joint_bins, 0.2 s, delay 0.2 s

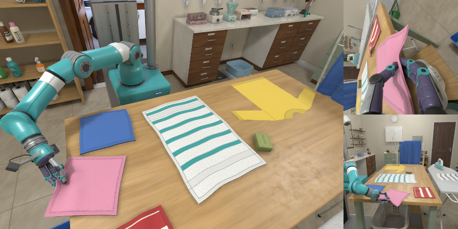R joints 54 72 44 44 76 25, 559 -362 13, 79 32 -53, -27 -60 -76, 1, tips 0 -10 124, 10 4 124, -10 6 125. Torso joints 511. Camera 937 -197 542, -66 35 -67, 43 90 5

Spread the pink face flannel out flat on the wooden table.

120 111 146 124 106 134 0 128 127 128 128 128 128 128 129 128 128
